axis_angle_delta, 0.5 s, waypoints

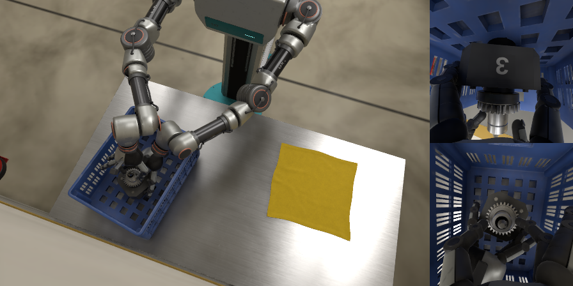R 839 -119 153, 34 2 -94, 5 -100 0, 49, tips 0 -34 145, 23 103 129, 0 33 146, -23 103 129. L 839 -115 84, 71 -34 -61, 43 90 0, 126, tips 0 75 145, 23 -74 146, 0 -74 147, -23 -102 129. Base. Camera 1025 258 1187, -36 -13 -92, -37 93 1

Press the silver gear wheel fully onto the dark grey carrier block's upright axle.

right position: -0.6 -1.3 7.0; rotation: -0.58 -0.52 -0.63 0.1; gripper: 5.0; thumb: 0.0 0.0 0.0; index: 0.0 0.1 -0.1; middle: 0.0 0.0 0.0; ring: 0.0 -0.1 0.1
left position: 0.0 0.0 1.2; gripper: 12.6; thumb: 0.0 0.0 0.1; index: 0.0 0.1 0.0; middle: 0.0 0.0 0.0; ring: 0.0 0.0 0.0
base: -0.1 0.0 0.0
